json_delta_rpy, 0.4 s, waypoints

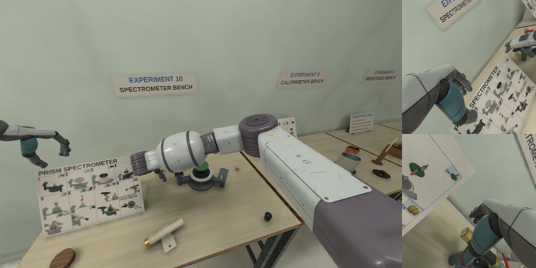R 748 112 1017, 25 -32 -91, 97 10 23, 115, tips 22 -12 152, 32 128 154, 7 119 155. L 663 517 1207, 0 0 -100, -94 34 0, 52, tips 21 -22 153, 33 -94 154, 9 -95 154. Base. Head -9 29. Camera 144 -14 1555, 87 -13 -48, -15 -99 0

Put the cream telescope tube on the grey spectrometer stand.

{"right": {"position": {"x": -1.3, "y": 1.7, "z": 3.6}, "grip": 1.00, "thumb": {"thumb_x": 0.1, "thumb_y": -2.0, "thumb_z": -0.7}, "index": {"index_x": 2.0, "index_y": 1.1, "index_z": 0.1}, "middle": {"middle_x": 1.4, "middle_y": 11.1, "middle_z": -0.9}}, "left": {"position": {"x": -0.1, "y": 0.0, "z": 0.1}, "thumb": {"thumb_x": -0.2, "thumb_y": 0.6, "thumb_z": -0.2}, "middle": {"middle_x": 0.3, "middle_y": -0.6, "middle_z": 0.2}}, "base": {"forward": 0.1, "left": 0.1, "turn_left": 0.0}, "head": {"pan": -0.1, "tilt": 0.0}}
